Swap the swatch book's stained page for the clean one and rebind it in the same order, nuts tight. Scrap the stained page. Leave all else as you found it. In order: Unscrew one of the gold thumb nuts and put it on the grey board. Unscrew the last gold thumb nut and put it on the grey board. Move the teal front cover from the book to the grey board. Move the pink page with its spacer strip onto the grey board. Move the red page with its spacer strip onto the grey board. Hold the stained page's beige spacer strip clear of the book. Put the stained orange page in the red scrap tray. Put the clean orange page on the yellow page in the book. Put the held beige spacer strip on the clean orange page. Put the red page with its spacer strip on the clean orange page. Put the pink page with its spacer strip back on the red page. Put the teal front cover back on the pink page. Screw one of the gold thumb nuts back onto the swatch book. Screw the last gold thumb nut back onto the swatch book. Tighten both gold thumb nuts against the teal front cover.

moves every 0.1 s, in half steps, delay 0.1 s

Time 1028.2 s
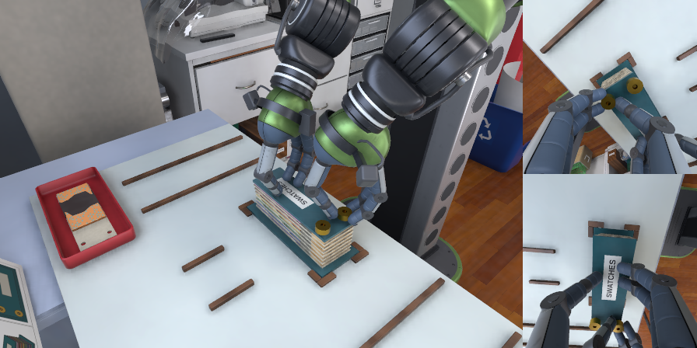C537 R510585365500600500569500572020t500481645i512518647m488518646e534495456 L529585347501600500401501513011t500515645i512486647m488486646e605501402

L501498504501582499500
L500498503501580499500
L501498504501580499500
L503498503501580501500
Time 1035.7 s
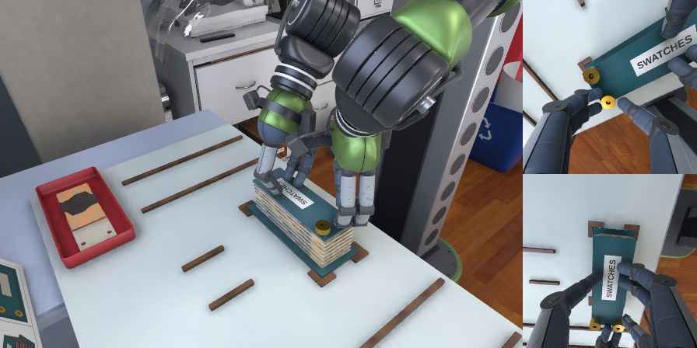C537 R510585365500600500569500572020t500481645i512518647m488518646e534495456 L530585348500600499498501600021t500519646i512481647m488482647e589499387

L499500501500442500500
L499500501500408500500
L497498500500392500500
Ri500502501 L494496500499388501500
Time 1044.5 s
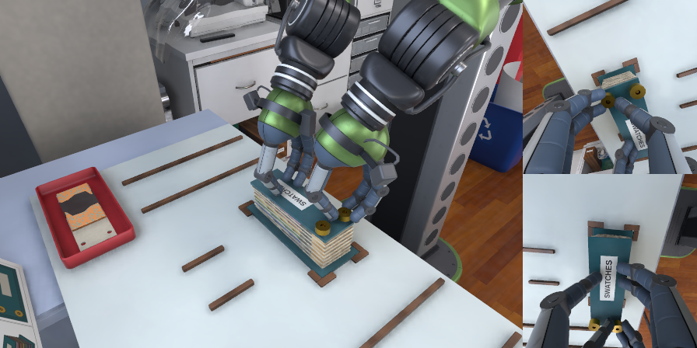C537 R510585365500600500569500572020t500481645i512517646m488518646e534495456 L529584347501600501401501483011t500515645i512485646m488488646e608501404

L501502504500574500500t500498500i500502500m500499500
L501502504500580500500t500498499m500502499
L501502504500580500500
L503500503500580500500
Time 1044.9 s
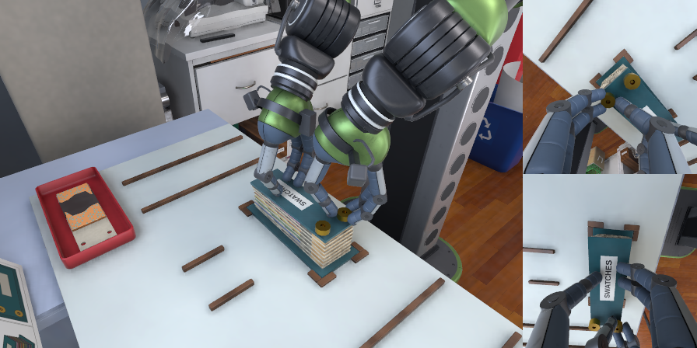C537 R510585365500600500569500572020t500481645i512517646m488518646e534495456 L529585348501600500404501526011t500515645i512485647m488489646e604501401

L501500501500580500500m500501500
L501500501500582500500t500497500
L500500500500582500500
L500502500501580499500
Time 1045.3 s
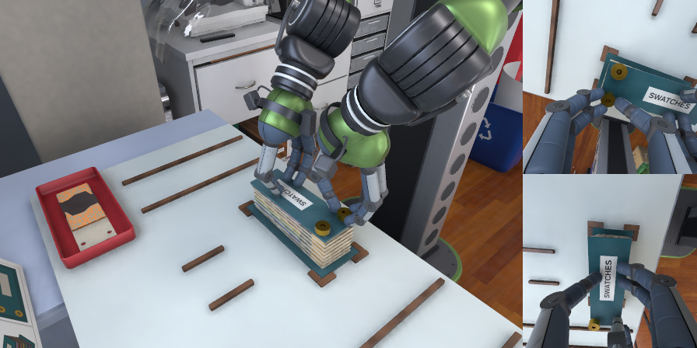C537 R510585365500600500569500572020t500481645i512517646m488518646e534495456 L530585348501600499428502569010t500514645i512483647m488490646e599501396

L500502500501580499500
L500500500501580499500
L500498500500580500500
L499498501500574500500
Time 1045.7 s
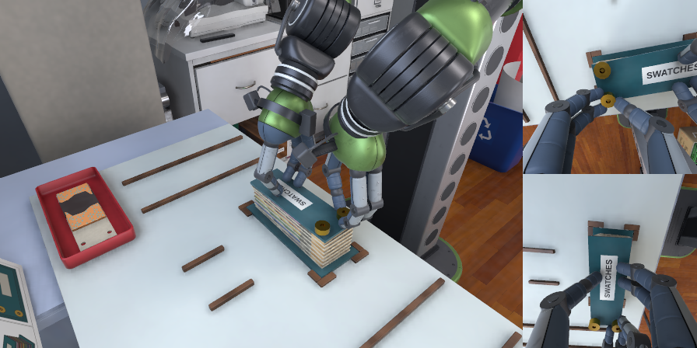C537 R510585365500600500569500572020t500481645i512517646m488518646e534495456 L530585348501600499470501595010t500514645i512483647m488490646e593500390

L499498501500550500500
hold
L499500501499508499500
hold
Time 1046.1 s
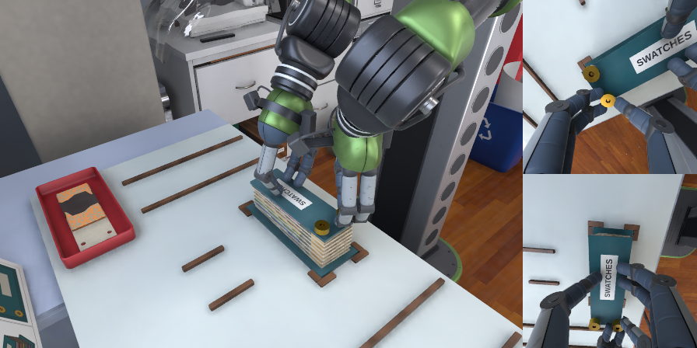C537 R510585365500600500569500572020t500481645i512517646m488518646e534495456 L530585348500600499497501600010t500514645i512483647m488490646e590499387

hold
L497500503500500500500
hold
hold
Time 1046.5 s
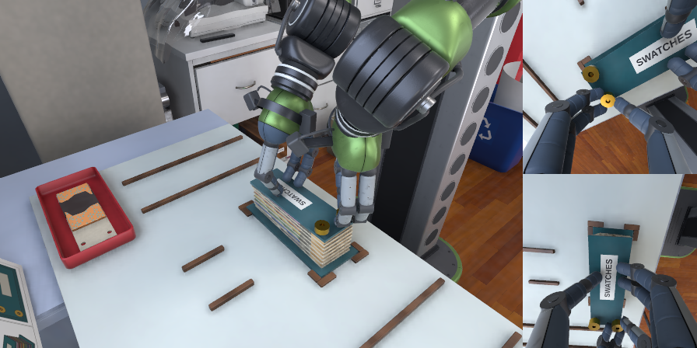C537 R510585365500600500569500572020t500481645i512517646m488518646e534495456 L530585348500600499498501600010t500514645i512483647m488489646e589499387

L499498501
Lt500501500i500503499m500498500
Lt500504500i500500499m500494500
Lt500506500i500498499m500492500
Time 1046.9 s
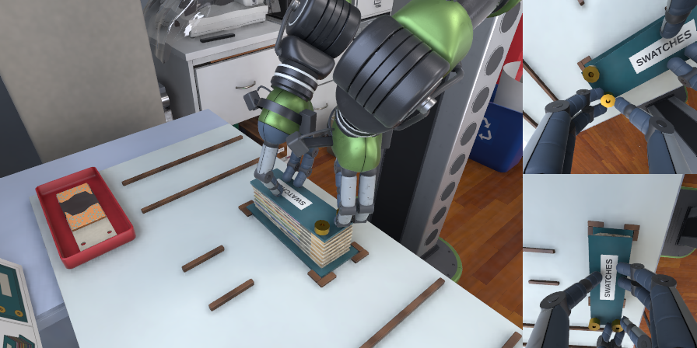C537 R510585365500600500569500572020t500481645i512517646m488518646e534495456 L530585348500600499498501600012t500515645i512483647m488489646e589499387

hold
hold
L501500501500488500500
L500500500500454500500
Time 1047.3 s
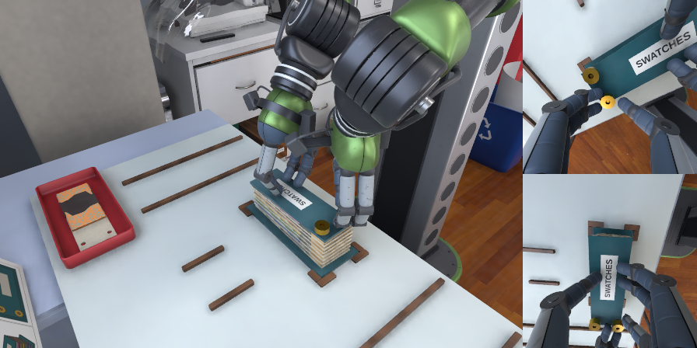C537 R510585365500600500569500572020t500481645i512517646m488518646e534495456 L530585348500600499498501600021t500520645i512481646m488482646e589499387

L499500501500418500500
L499498501500396500500
L497498500499388501500
L499500501500386500500
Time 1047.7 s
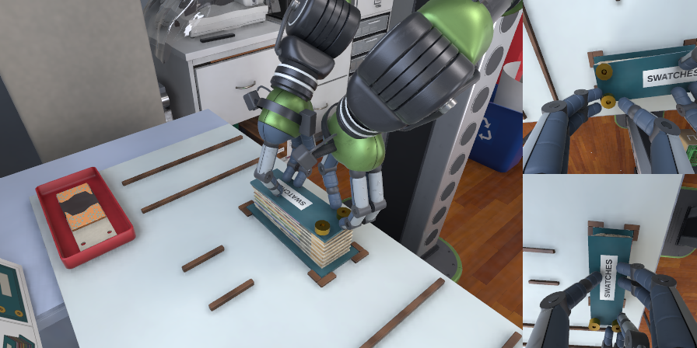C537 R510585365500600500569500572020t500481645i512517646m488518646e534495456 L529585348501600499451501587022t500520645i512481646m488481646e594500391

L499498501499386501500
L499498499499386501500
L499498499499388501500
L499498499499388501500
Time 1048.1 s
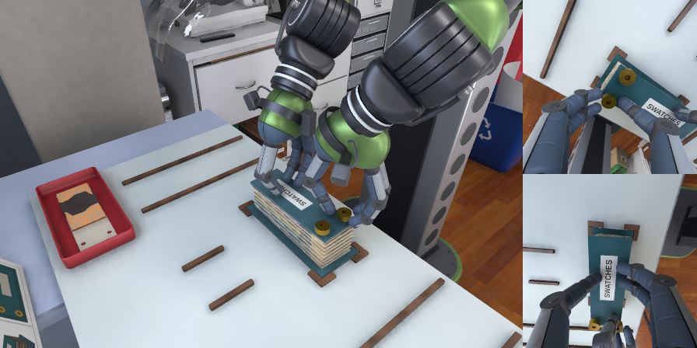C537 R510585365500600500569500572020t500481645i512517646m488518646e534495456 L529585347502600500406502535022t500520645i512481646m488481646e602501399

L500498500499400501500
L499498501499434501500
hold
L500500503497492500500
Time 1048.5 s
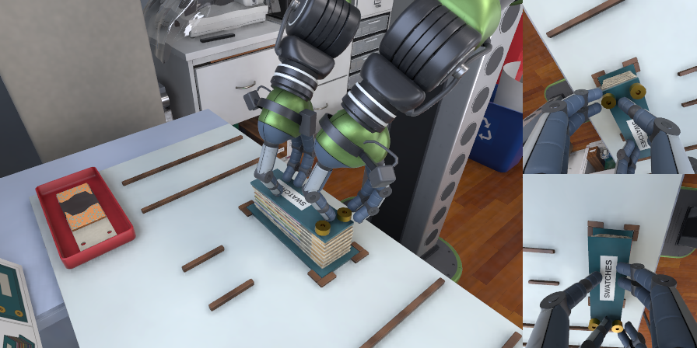C537 R510585365500600500569500572020t500481645i512517646m488518646e534495456 L529585347501600501402501482022t500520645i512481646m488481646e607501404

hold
hold
hold
hold
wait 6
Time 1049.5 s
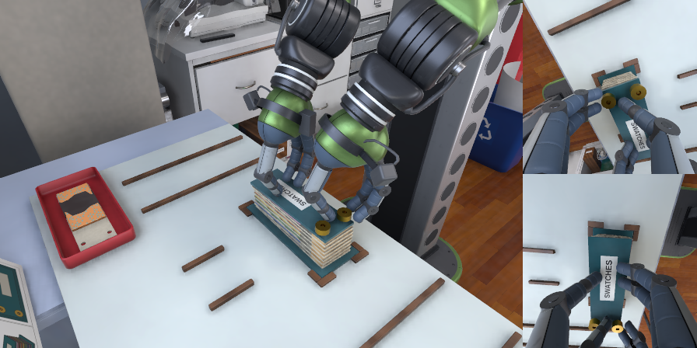C537 R510585365500600500569500572020t500481645i512517646m488518646e534495456 L529585347501600500402501481022t500520645i512481646m488481646e608501404

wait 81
Lt500497500i500503500m500502500
Lt500495500i500504500m500504500
Li500504500
Lt500495500i500504500m500504500
Lt500499500i500501500m500501500
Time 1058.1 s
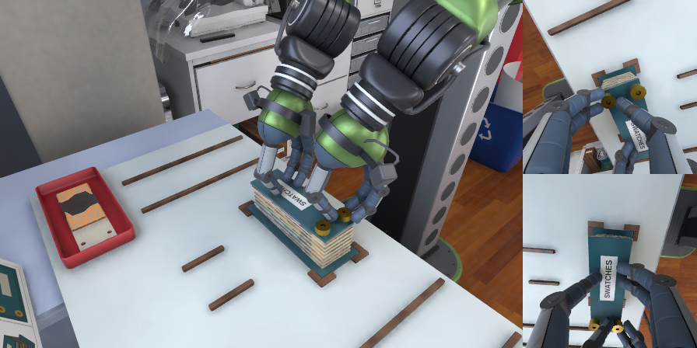C537 R510585365500600500569500572020t500481645i512517646m488518646e534495456 L529585347501600500402501481015t500516645i512484646m488485646e608501404

Lt500497499i500502500m500501500
Lt500499500i500501500
Lt500497499i500502499m500502499
L501500501500502500500
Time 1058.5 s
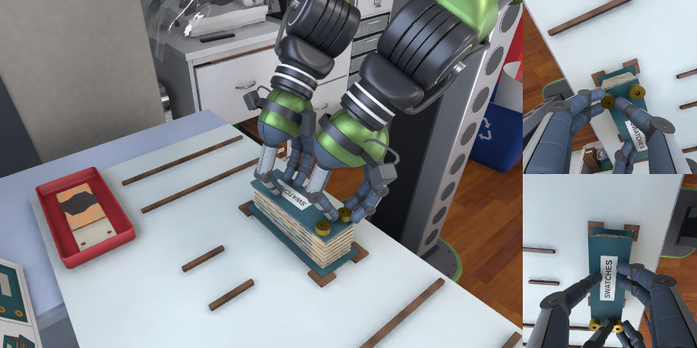C537 R510585365500600500569500572020t500481645i512518646m488518646e534495456 L529585347501600500402501481012t500515645i512485647m488486646e608501404

L501500501500524500500
L503500503500552500500m500501500
L501500504500572500500
L500500503500580500500
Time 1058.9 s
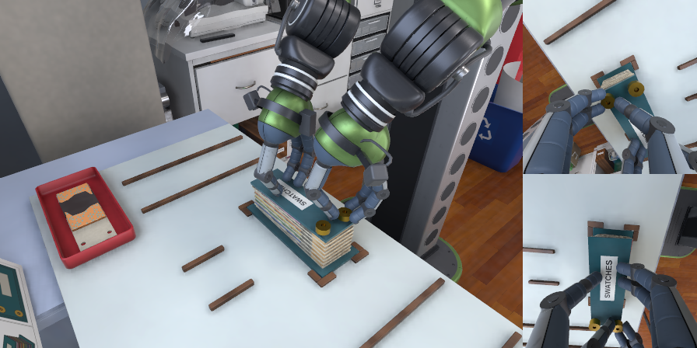C537 R510585365500600500569500572020t500481645i512517646m488518646e534495456 L529585347501600500400501500011t500514645i512486646m488487646e607501403

L500500503501580501500
L500500503501580501500
L503500503501580499500
L501500501501582499500
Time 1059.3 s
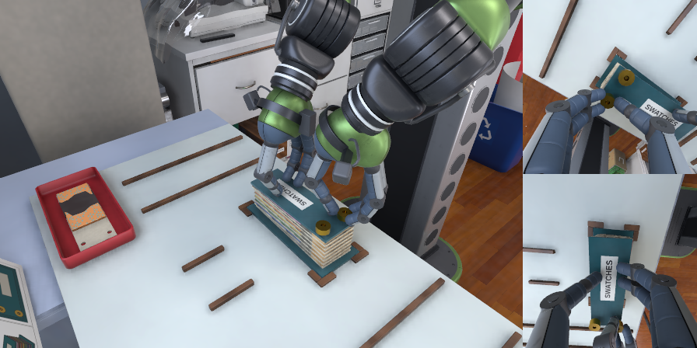C537 R510585365500600500569500572020t500481645i512517646m488518646e534495456 L529585348501600499412501547011t500514645i512485646m488487646e602501399

L501502501501582499500
L501502501500580500500
L501500501500580500500
L503500500500580500500
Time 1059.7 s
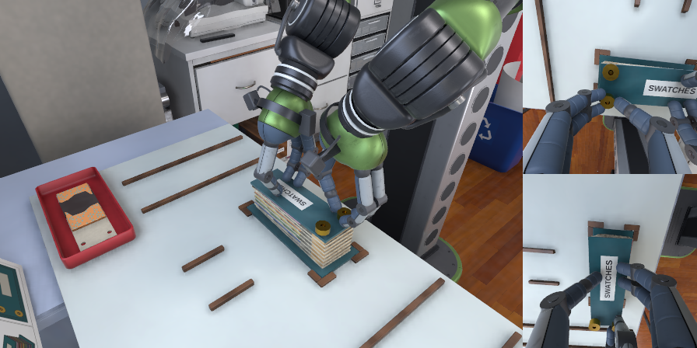C537 R510585365500600500569500572020t500481645i512517646m488518646e534495456 L529585348500600499445501584011t500514645i512486646m488487646e596501393

L503500500501580499500
L501500501501576499500
L501500501501556499500
hold
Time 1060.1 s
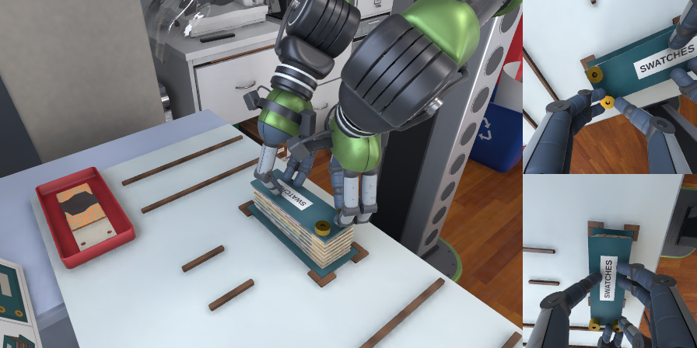C537 R510585365500600500569500572020t500481645i512517646m488518646e534495456 L530585348500600499490501600011t500514645i512486646m488487646e591499388

hold
hold
hold
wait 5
L500498500
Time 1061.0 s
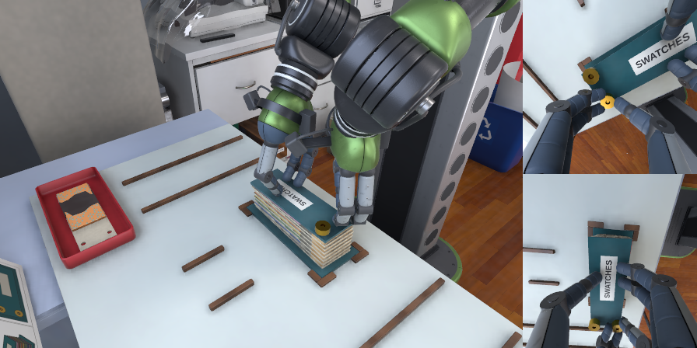C537 R510585365500600500569500572020t500481645i512517646m488518646e534495456 L530585348500600500498500600011t500514645i512486646m488487646e589499387

L500494500499494501500t500499500i500500501m500499500
L500494500497462500500t500503500i500497500m500497500
L499498501499424499500t500505500i500496500m500495500
L499500501500398500500t500505500i500496500
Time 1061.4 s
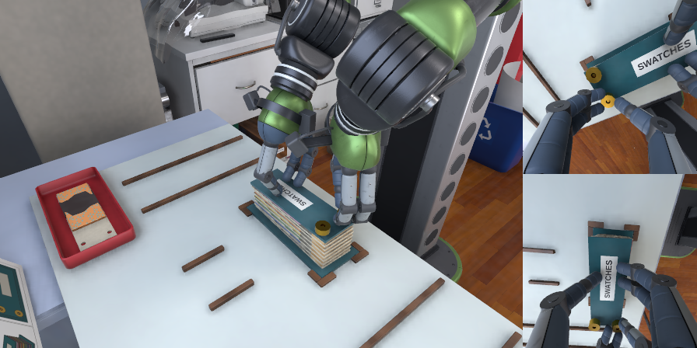C537 R510585365500600500569500572020t500481645i512517646m488518646e534495456 L530584348501600499485501599014t500516645i512485646m488485646e590499388

L499500501501388501500
L500498500499386501500
L501498501499386501500
L501498501499386501500
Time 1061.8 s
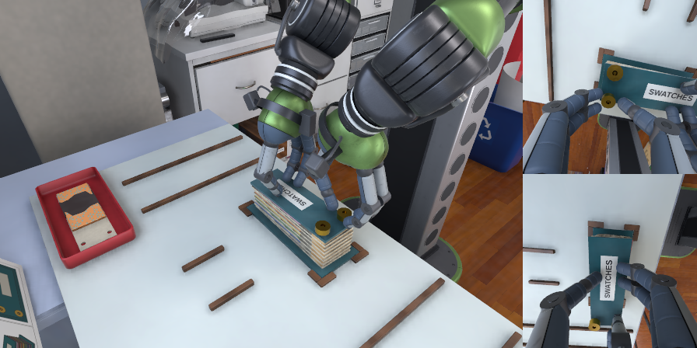C537 R510585365500600500569500572020t500481645i512517646m488518646e534495456 L529584347502600500427502568021t500520645i512482646m488482646e597501394

L499498501499388501500
L499500501499388501500
L499502501499394501500
L499502501497426503500
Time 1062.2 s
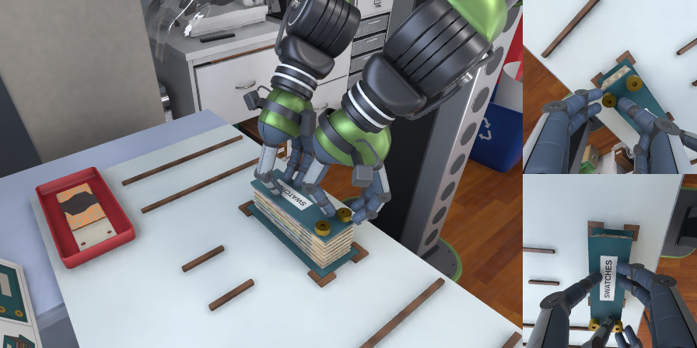C537 R510585365500600500569500572020t500481645i512517646m488518646e534495456 L529584347502600501400502505021t500520645i512482646m488481646e605501402

L499502501497462503500
hold
hold
hold
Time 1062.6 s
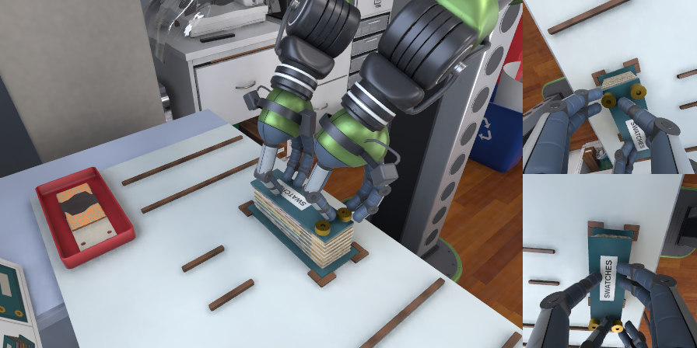C537 R510585365500600500569500572020t500481645i512517646m488518646e534495456 L529585347501600501402501480021t500520645i512482646m488481646e608501404

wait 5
Lt500498500i500503500m500502500
Lt500496500i500504500m500504500
Li500505500
Lt500496500i500505500m500504500
Lt500501500i500501500m500499500
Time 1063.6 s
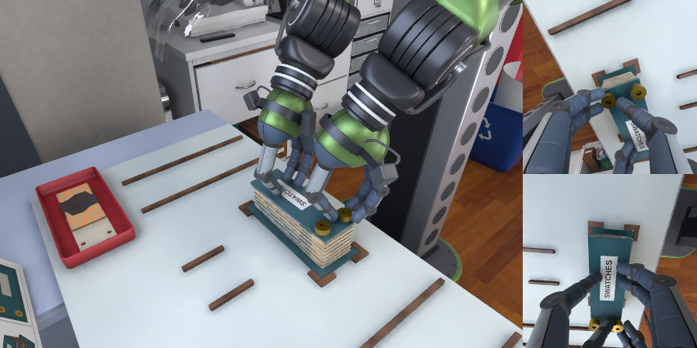C537 R510585365500600500569500572020t500481645i512517646m488518646e534495456 L529585347501600500402501480014t500517645i512485647m488485646e608501404

Lt500498500i500502500m500501500
Li500502500m500502500
Lt500499500m500501500
L501500501500504500500t500498499i500503499m500502499
L500500503500526500500t500499500i500501499m500501500
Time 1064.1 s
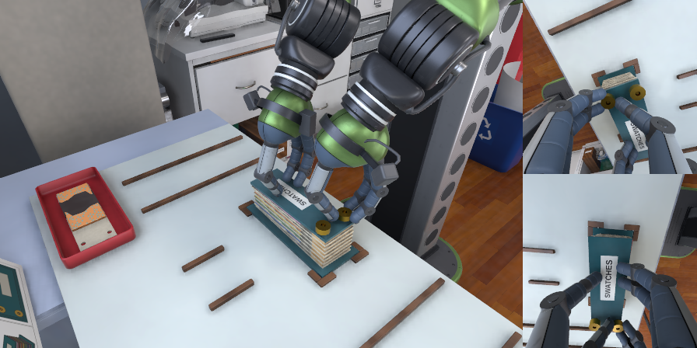C537 R510585365500600500569500572020t500481645i512517646m488518646e534495456 L529585347501600500402501480012t500515645i512486647m488486646e608501404

L500500503500552500500t500498499i500503499m500501500
L500500503500572500500
L500500503500578500500
L500500503500580500500t500498500
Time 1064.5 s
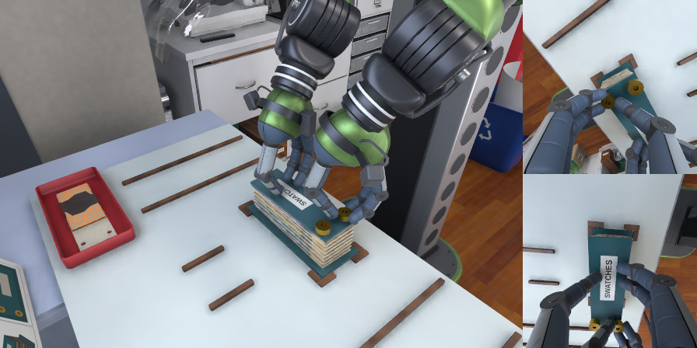C537 R510585365500600500569500572020t500481645i512517646m488518646e534495456 L529585347501600500400501506011t500515645i512487646m488487646e606501403

L501500504501580499500
L503500503501582499500
L503500503503582500500
L501500501503580500500
